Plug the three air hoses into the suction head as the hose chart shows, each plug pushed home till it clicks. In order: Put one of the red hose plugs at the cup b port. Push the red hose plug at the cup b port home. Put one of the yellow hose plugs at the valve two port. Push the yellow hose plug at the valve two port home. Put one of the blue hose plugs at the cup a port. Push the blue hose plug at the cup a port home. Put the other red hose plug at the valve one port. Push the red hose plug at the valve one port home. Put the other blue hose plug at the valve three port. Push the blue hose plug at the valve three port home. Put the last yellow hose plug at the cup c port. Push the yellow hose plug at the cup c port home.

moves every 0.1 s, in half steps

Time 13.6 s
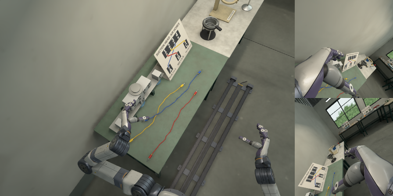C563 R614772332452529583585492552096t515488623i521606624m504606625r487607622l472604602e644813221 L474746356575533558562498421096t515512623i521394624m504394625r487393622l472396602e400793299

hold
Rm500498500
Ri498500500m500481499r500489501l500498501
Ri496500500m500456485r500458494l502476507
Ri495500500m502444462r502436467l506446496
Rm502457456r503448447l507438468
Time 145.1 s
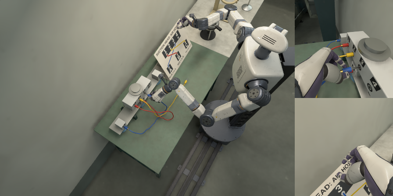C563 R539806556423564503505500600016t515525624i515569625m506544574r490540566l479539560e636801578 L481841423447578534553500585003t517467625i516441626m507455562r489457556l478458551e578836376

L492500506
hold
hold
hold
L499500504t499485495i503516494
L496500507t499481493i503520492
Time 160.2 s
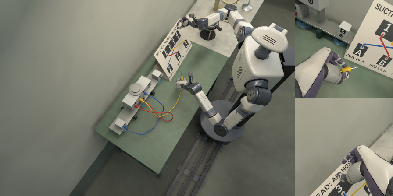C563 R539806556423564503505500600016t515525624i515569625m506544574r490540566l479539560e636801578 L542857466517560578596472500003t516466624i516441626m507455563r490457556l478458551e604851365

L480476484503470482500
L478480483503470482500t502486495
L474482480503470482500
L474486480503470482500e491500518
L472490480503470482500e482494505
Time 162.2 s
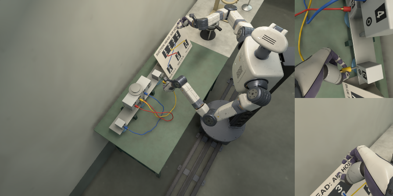C563 R539806556423564503505500600016t515525624i515569625m506544574r490540566l479539560e636801578 L509857459475554581539430559003t516466624i516441626m507455563r490457556l478458551e585842379

hold
hold
L502506509499500498500
L504512516
L503514518497502497500
L503516518497502495500
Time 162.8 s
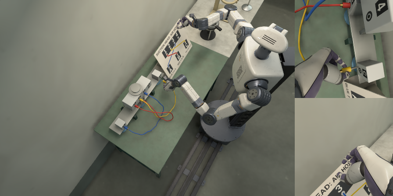C563 R539806556423564503505500600016t515525624i515569625m506544574r490540566l479539560e636801578 L510859462477555580539430560003t516466624i516441626m507455563r490457556l478458551e585842382

L503514518497502495500
L505514518497502495500
L505514518
L503514518497500497500
L503508511
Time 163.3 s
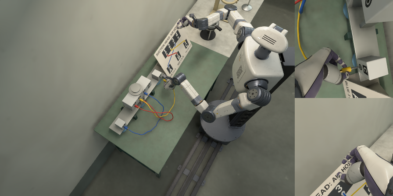C563 R539806556423564503505500600016t515525624i515569625m506544574r490540566l479539560e636801578 L511863466480558579537430561003t516466624i516441626m507455563r490457556l478458551e584842386

hold
hold
hold
hold
L498502499
L498502499499500498500
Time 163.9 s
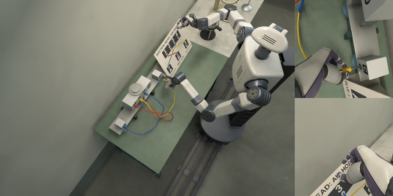C563 R539806556423564503505500600016t515525624i515569625m506544574r490540566l479539560e636801578 L511864467480559579536430562003t516466624i516441626m507455563r490457556l478458551e584842387

hold
L498498501
L495498505
L492500506
L492500506
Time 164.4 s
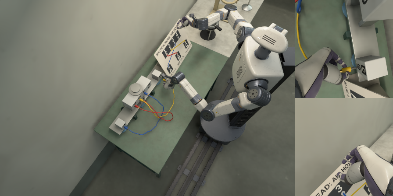C563 R539806556423564503505500600016t515525624i515569625m506544574r490540566l479539560e636801578 L510864468481559578536430562003t516466624i516441626m507455563r490457556l478458551e583841388

hold
L498500501
hold
hold
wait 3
L497500503t503485495i503516494
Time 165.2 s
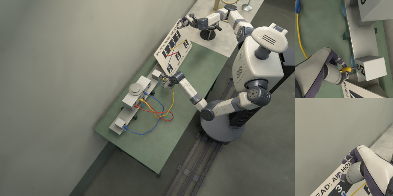C563 R539806556423564503505500600016t515525624i515569625m506544574r490540566l479539560e636801578 L509864468481559578536430562003t516466624i516441626m507455563r490457556l478458551e583840388

L492498506t503484495i503517494
L492498506
L495500505
L497498503
L497498503t503482494i503519492
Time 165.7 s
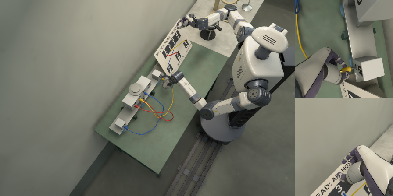C563 R539806556423564503505500600016t515525624i515569625m506544574r490540566l479539560e636801578 L508863469481559578536430562002t516466624i516441626m507455563r490457556l478458551e582839390

Lt504478492i504523490
Lt504475490i505526488
Lt505472488i506528486
Lt505469486i506531484
Lt506466483i507534481
hold
L497500503
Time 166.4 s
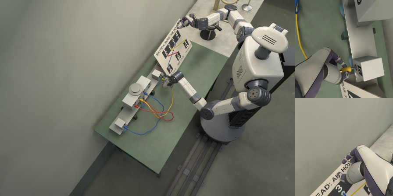C563 R539806556423564503505500600016t515525624i515569625m506544574r490540566l479539560e636801578 L508863469481559578536430562001t516465624i516441625m507455563r490457556l478458551e582839390

L495500505
L495498505
L492498506
L492498508
L489498509
